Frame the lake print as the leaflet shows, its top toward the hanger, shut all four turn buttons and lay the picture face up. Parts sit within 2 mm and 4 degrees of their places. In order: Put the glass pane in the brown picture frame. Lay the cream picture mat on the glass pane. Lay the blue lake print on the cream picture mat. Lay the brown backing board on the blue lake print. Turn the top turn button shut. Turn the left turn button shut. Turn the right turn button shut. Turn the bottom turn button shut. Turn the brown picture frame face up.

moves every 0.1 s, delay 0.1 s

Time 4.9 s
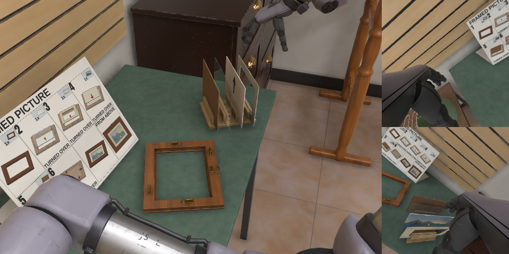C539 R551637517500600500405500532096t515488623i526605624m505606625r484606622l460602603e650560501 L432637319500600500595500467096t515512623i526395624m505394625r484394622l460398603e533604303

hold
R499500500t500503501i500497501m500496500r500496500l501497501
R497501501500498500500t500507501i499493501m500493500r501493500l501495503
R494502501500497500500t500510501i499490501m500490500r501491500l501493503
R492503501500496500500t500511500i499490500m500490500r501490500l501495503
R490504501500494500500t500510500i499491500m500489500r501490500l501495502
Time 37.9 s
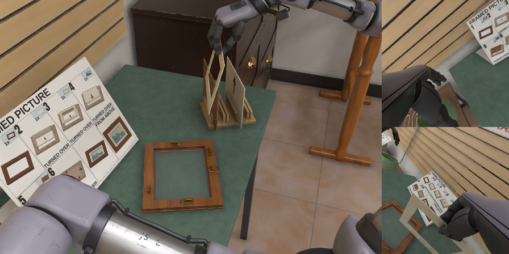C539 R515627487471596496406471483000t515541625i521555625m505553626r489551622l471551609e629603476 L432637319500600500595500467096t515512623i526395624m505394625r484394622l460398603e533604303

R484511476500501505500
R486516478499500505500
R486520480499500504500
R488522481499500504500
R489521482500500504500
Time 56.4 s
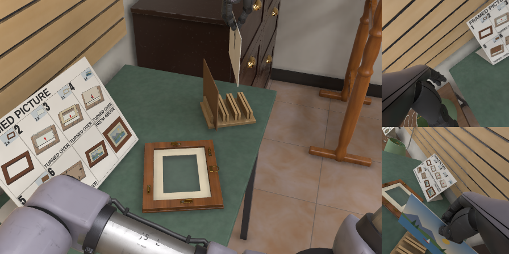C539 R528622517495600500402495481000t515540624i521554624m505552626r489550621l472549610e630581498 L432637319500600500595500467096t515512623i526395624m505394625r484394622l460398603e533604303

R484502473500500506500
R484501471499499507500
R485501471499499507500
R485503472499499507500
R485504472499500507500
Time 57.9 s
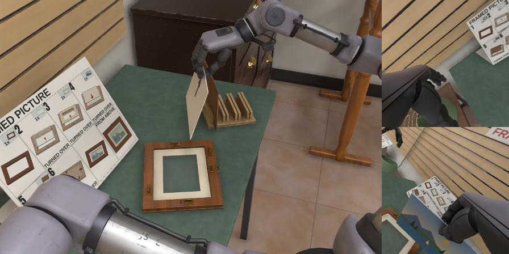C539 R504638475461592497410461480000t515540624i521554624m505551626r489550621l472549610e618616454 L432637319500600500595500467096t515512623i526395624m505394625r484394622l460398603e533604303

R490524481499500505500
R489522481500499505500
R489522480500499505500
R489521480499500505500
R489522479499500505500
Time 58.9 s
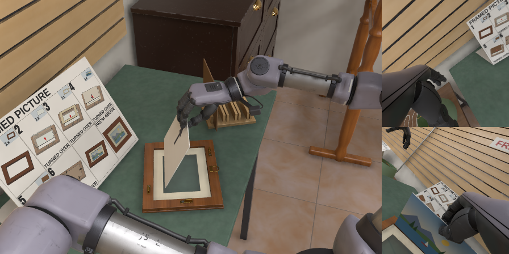C539 R493662453445583495419445480000t515540624i521554624m505551626r489550621l472549610e611620430 L432637319500600500595500467096t515512623i526395624m505394625r484394622l460398603e533604303

R496508493
R498504496500500501500
hold
hold
hold
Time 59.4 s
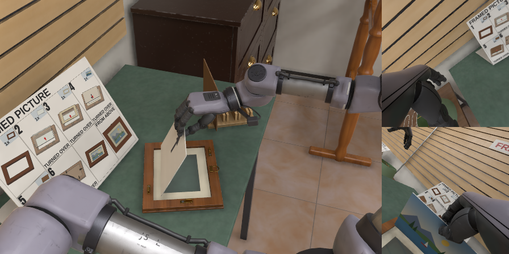C539 R491665450443582495420443480000t515540624i521554625m505551626r489550621l472549610e609620428 L432637319500600500595500467096t515512623i526395624m505394625r484394622l460398603e533604303

R500500500
R499500500
R497501500
R495502500
R494503500499499500500
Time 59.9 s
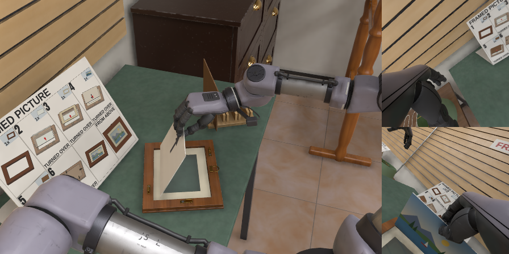C539 R490666450443582495420443480000t515540624i521554625m505551626r489550621l472549610e609620428 L432637319500600500595500467096t515512623i526395624m505394625r484394622l460398603e533604303

R494502500
R495503501499500500500
R496503500
R497503501500500501500
R499504500
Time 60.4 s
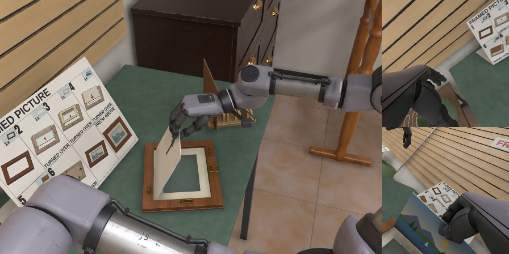C539 R487667450443582493421443480000t515540624i521554625m505551626r489550621l472549610e605619430 L432637319500600500595500467096t515512623i526395624m505394625r484394622l460398603e533604303

R500503500500500501500m500495498
R500502500
hold
hold
hold
R500501501500500501500
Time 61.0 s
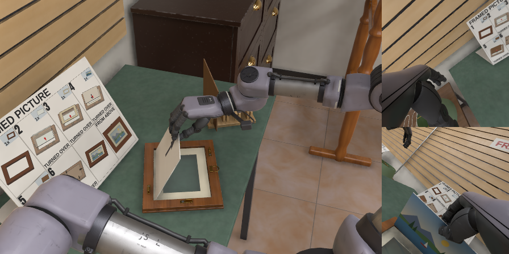C539 R487668450442581493421442480000t515540624i521554625m505551626r489550621l472549610e605619431 L432637319500600500595500467096t515512623i526395624m505394625r484394622l460398603e533604303

R500501502
R500501503500500501500
R499501502500499502500
R500502501
R500502500501500501500
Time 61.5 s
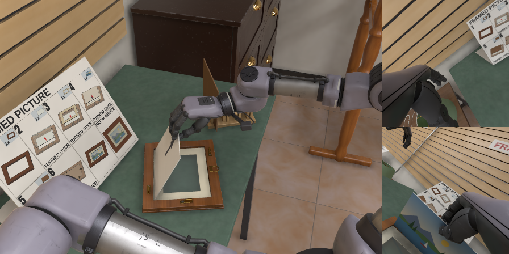C539 R487669451440580493423440480000t515540624i521554625m505551626r489550621l472549610e605619432 L432637319500600500595500467096t515512623i526395624m505394625r484394622l460398603e533604303

R500502498502500501500
R501503497
R500503498501500501500
R500502499
R500501500501500500500
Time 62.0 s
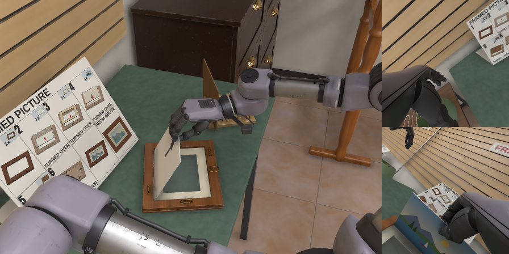C539 R487670450439579494424439478000t515540624i521554625m505551626r489550621l472549610e605619432 L432637319500600500595500467096t515512623i526395624m505394625r484394622l460398603e533604303

hold
R499500500
hold
R500500500
R503502500500501501500
R506503500
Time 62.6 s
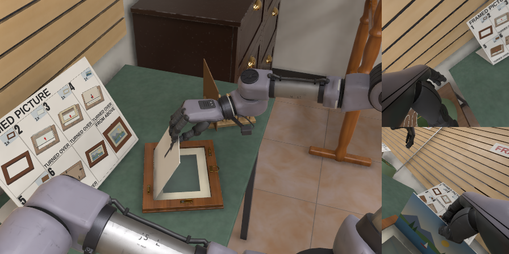C539 R487670450439579495424439478000t515540624i521554625m505551626r489550621l472549610e605619432 L432637319500600500595500467096t515512623i526395624m505394625r484394622l460398603e533604303

R507504500501500501500
R506503500t500506498i500497499m500496498
Rt500502500i500499500m500499500
Rt500499500i500501500m500501500
R500500500499501500500r500501500l500501500
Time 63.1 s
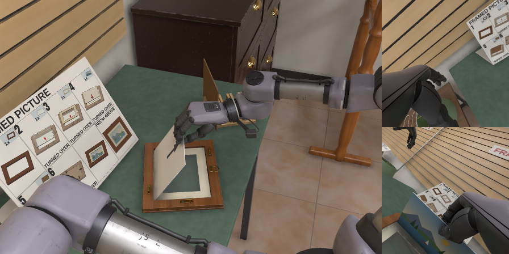C539 R490672450437578496425438478000t515539624i521554625m505551626r489550621l472549610e608619432 L432637319500600500595500467096t515512623i526395624m505394625r484394622l460398603e533604303

R501501499499501499500t500501500i500499500m500499500r500500501l500499500
R501502499500500498500t500501500i500499500m500499500r500501500l500501500
R501502499500500498500t500499500i500501500m500501500r500502500l500502500
R502502500500501498500t500496499i501506500m500506500r499505500l499506500
R503503500499501498500t500500499i500502500m500503499r500503500l500502500
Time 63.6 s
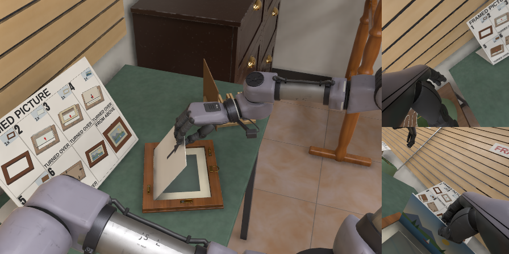C539 R491672450439579496423440479001t515538625i521555625m505552626r489551621l471550609e608619431 L432637319500600500595500467096t515512623i526395624m505394625r484394622l460398603e533604303

R503504501499501498500t500498500i500503500m500504500r500504500l499504500
R504504501500501497500t500498500i500502500m500503500r500504500l499503500
R505505499500501497500t500494500i501506500m500507500r499508500l499506500
R505505499499501497500t500498500i500502500m500503499r500503500l499505500
R505505500499501497500t500496500i500505500m500504499r500505500l498508500
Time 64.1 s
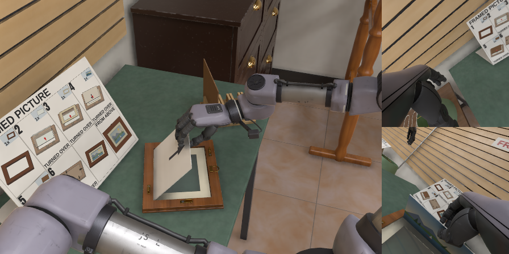C539 R493675450443582496420443481012t515533624i522561625m505559626r488559621l470556609e609620429 L432637319500600500595500467096t515512623i526395624m505394625r484394622l460398603e533604303

R505506500499501497500m500503500
R505507500499501497500t500494500i501506500m500506500r499506500l499507500
R504508501500501497500t500492500i501508500m500508500r499508501l498508500
R504509501500501497500t500490500i501510500m500510500r499510501l498509500
R505509501499501497500l498508500
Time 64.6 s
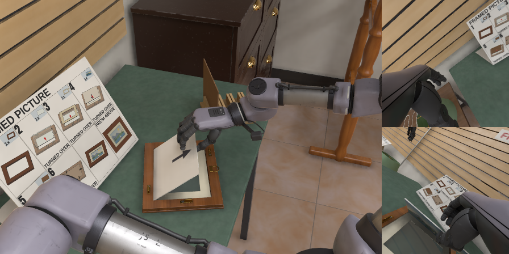C539 R496679450448585496416448483027t515526624i522569625m505567625r487567621l468567609e610620429 L432637319500600500595500467096t515512623i526395624m505394625r484394622l460398603e533604303

R506509501499501497500i500502500
R505510501499501497500
R504510500499501497500
R503510500500501497500
R504510501500501497500
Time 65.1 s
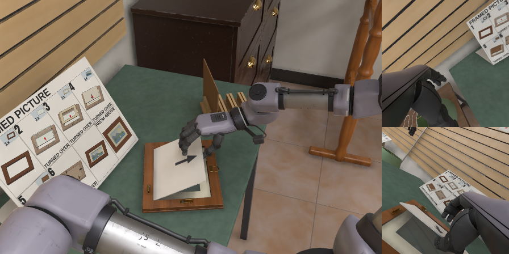C539 R499684451452588495413452486041t515518624i523574625m505574625r487574622l466575609e610620429 L432637319500600500595500467096t515512623i526395624m505394625r484394622l460398603e533604303

R504510501499501497500
R504511501499501497500
R504511500499501497500
R503510500
R502507500500500498500
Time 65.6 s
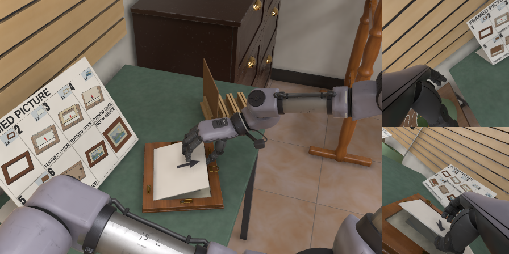C539 R501690451457590495410457488041t515518624i523574625m505574625r487574622l466575609e608620429 L432637319500600500595500467096t515512623i526395624m505394625r484394622l460398603e533604303

R501506501500501498500
R500504500
hold
hold
hold
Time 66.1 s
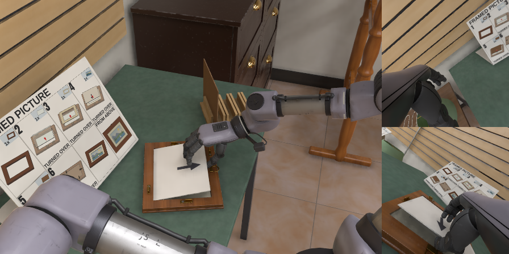C539 R502693451459591495410459489041t515518624i523574625m505574625r487574622l466575609e607619429 L432637319500600500595500467096t515512623i526395624m505394625r484394622l460398603e533604303

R501500500
hold
R502500501
R503500501
R504500500
R505499500
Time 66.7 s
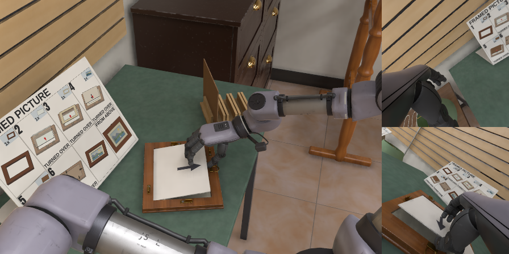C539 R503693451459591495409459489041t515518624i523574625m505574625r487574622l466575609e608620429 L432637319500600500595500467096t515512623i526395624m505394625r484394622l460398603e533604303

R504499500
R503500500
R502500500t500501500
R502500500
R501501500
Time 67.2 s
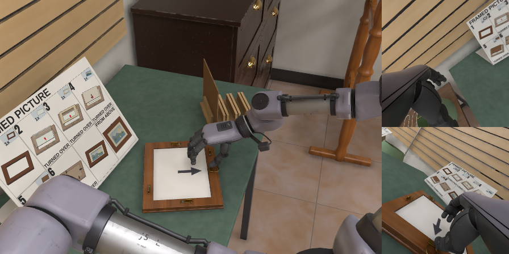C539 R505693451459591495410459489040t515519624i523574625m505574625r487574622l466575609e610620429 L432637319500600500595500467096t515512623i526395624m505394625r484394622l460398603e533604303

hold
hold
hold
R500494502500499499500t500501500m500499500r500497500l500499500
R501488505500499497500t500505500i500496500m500495500r501494500l501496500
R501484508501500496500t500508500i499493500m500492500l502492500
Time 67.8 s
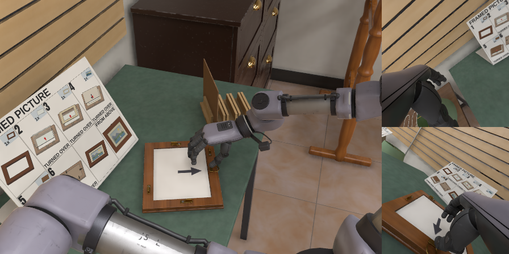C539 R505692451460591495409459489040t515519624i523574625m505574625r487573622l466575609e611620429 L432637319500600500595500467096t515512623i526395624m505394625r484394622l460398603e533604303

R500479510501500496500t500509500i499490500m500495500r501494500l502491500
R500473513501499495500t500503500i500497500m500495500r500495500l501495500
R501469515501499494500t500503500i500497500m500496500l501497500
R501466516501499493500t500501500i500500501m500499500
R501467516501499493500t500506499i500497500m500500499
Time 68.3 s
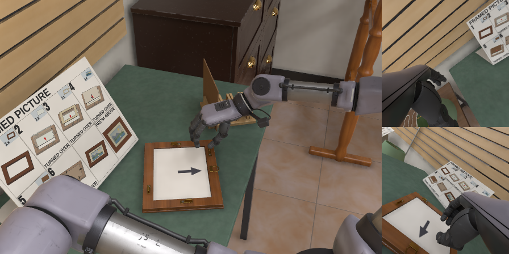C539 R505679458468595496406468487023t515528624i522566625m505565625r488565622l468566610e613620430 L432637319500600500595500467096t515512623i526395624m505394625r484394622l460398603e533604303

R500467517501499493500t500501500i500499500m500499500
R500469519501498493500t500501500i500499500m500499500
R500473522501498493500t500504499i500497499m500498500
R501476526501499493500t500499500i500501500m500501500
R502480529501499494500t500502500i500498500m500499500
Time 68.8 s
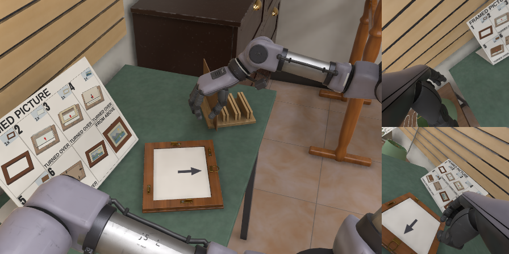C539 R506662468481598498403481484017t515532624i522563625m505564625r488564622l468565610e610619438 L432637319500600500595500467096t515512623i526395624m505394625r484394622l460398603e533604303

R502485531501499495500t500498501i500501501
R503489534500499495500t500501500i500499500m500499500
R503492536500499494500t500498500i500501500
R502494538501499494500
R502496535501499495500
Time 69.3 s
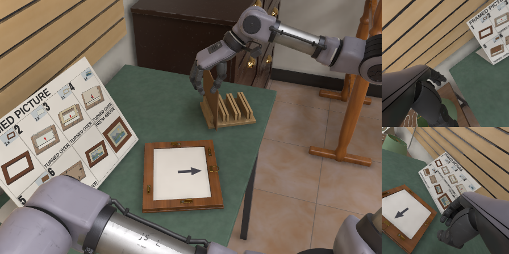C539 R508654486492600499402492482016t515532624i522563625m505563625r488564622l468565610e606614456 L432637319500600500595500467096t515512623i526395624m505394625r484394622l460398603e533604303

R504497535501499496500
R505499535501500497500
R505503534500500498500
R504507534500500498500
R503507531
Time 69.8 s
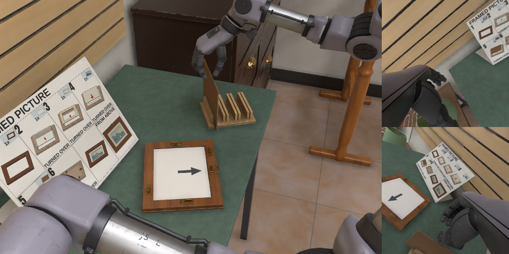C539 R510653505499600500402499481018t515530624i522564625m505563625r488564622l468565610e602607470 L432637319500600500595500467096t515512623i526395624m505394625r484394622l460398603e533604303

R502506524
R502506518
R502504512
R502503506
hold
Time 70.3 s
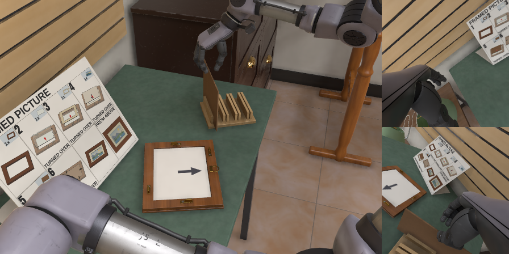C539 R511657518500600500402500481018t515530624i522564625m505563625r488564622l468565610e598603476 L432637319500600500595500467096t515512623i526395624m505394625r484394622l460398603e533604303

R500500500
hold
hold
R500502500
R499504500
R499505501
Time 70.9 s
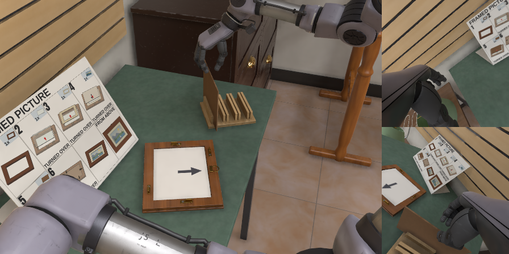C539 R512657519500600500402500481018t515530624i522564625m505563625r488564622l468565610e598602477 L432637319500600500595500467096t515512623i526395624m505394625r484394622l460398603e533604303

R499505501
R500506501
R500506500
R500505500
R500505500
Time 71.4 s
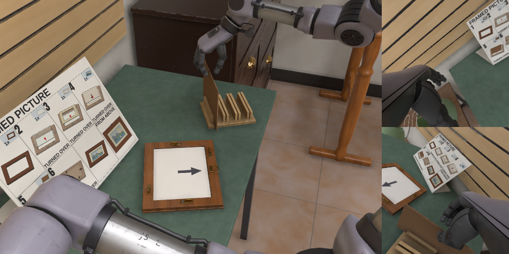C539 R511660519500600500402500481018t515530624i522564625m505563625r488564622l468565610e597602476 L432637319500600500595500467096t515512623i526395624m505394625r484394622l460398603e533604303

R500505500
R500505500
R500506500
R500506500
R500505500
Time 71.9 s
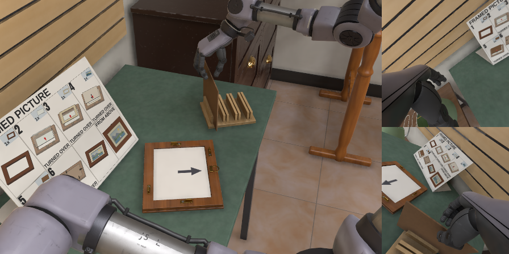C539 R511663519500600500402500481018t515530624i522564625m505563625r488564622l468565610e596603475 L432637319500600500595500467096t515512623i526395624m505394625r484394622l460398603e533604303

R501504501
R501503501
hold
hold
R499501501i500499500r500498500l500498500
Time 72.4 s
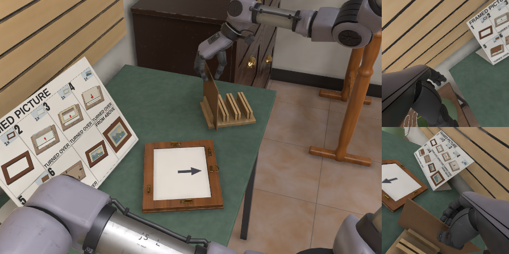C539 R512665519500600500402500481018t515530624i522564625m505563625r488564622l468565610e595603475 L432637319500600500595500467096t515512623i526395624m505394625r484394622l460398603e533604303

R499501501t500504500i500495500m500496500r501494500l501495500
Rl501494500
Ri499495500m500496500r501494499l501494500
Rt500503500i499495500m500496500r501494499l501494500
Rt500503501i499495500m500496501r501494500l501494500
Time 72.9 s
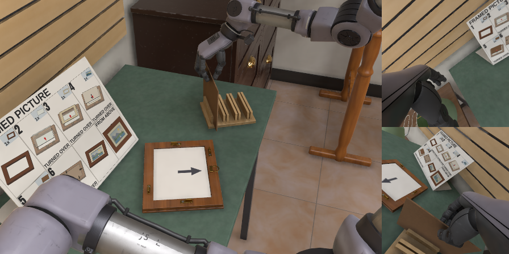C539 R511666519500600500402500481009t515534624i521558626m505559625r488557622l470558610e595602475 L432637319500600500595500467096t515512623i526395624m505394625r484394622l460398603e533604303

Rt500503500i499494499m500496500r500495500
Rt500504500i500495500m500495500
Rt500504500m500495500r500499500
Rt500506498i500498499m500500499l501497500
Rt501511496i500496497m500500498r500498499
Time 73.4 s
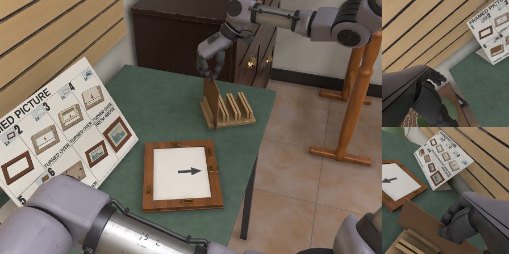C539 R511665519500600500402500481000t515537625i521552626m505552626r489552622l471552610e595602475 L432637319500600500595500467096t515512623i526395624m505394625r484394622l460398603e533604303

Rt502515494i500494496m500498498r500497499
Rt502513495
R499500500500500501500t502513495i499493497l500498499
Rr500496498
R500499500500500500500l500498499
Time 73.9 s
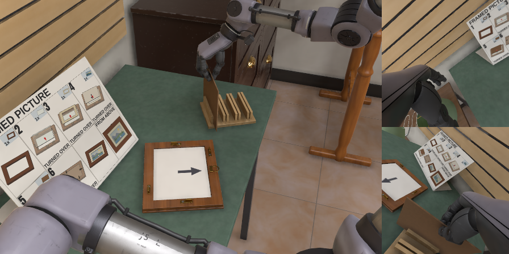C539 R511666519500600500402500480000t515539624i521552624m505553624r489552622l471551610e595602475 L432637319500600500595500467096t515512623i526395624m505394625r484394622l460398603e533604303

hold
Rr500497499
R500498500
R501495500
R501494500
R500493501
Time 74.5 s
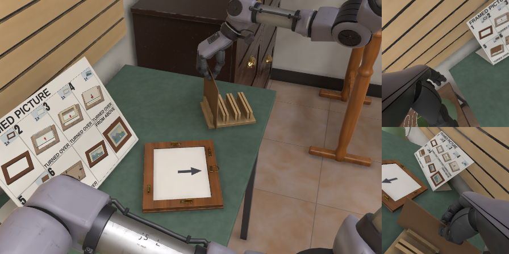C539 R512665519500600500402500480000t515538624i521552625m505552624r489551622l471551609e595602475 L432637319500600500595500467096t515512623i526395624m505394625r484394622l460398603e533604303

R500488501
R500482500
R501477500
R499475498
R497480492499500502500
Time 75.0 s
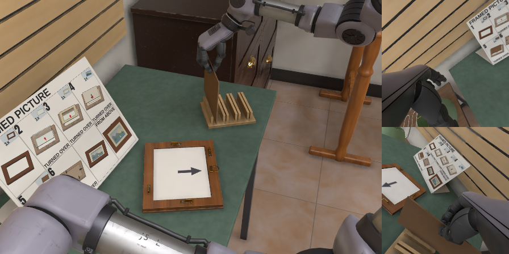C539 R512657519500600500402500480000t515539624i521553625m505552624r489551622l471550609e598602477 L432637319500600500595500467096t515512623i526395624m505394625r484394622l460398603e533604303

R495489486499500504500
R495496480500500505500
R493499475499500506500
R492501473499500507500
R491502472499500508500
